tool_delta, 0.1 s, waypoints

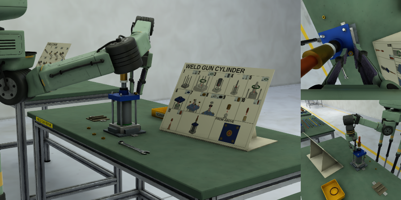R -58 235 1654, -14 99 3, 94 13 32, 19. Base. Camera 408, 0 17 99, 100 0 0

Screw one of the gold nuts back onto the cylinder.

R499497500500500443491 B500500500
